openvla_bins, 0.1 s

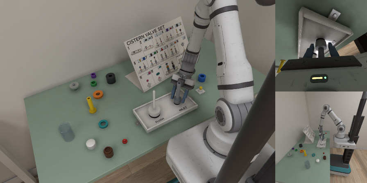R 207 37 1054, -21 92 34, 83 35 -43, 49. Base. Camera 1627, -7 -71 -70

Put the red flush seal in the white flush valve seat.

128 122 122 128 128 128 114 128 128 128
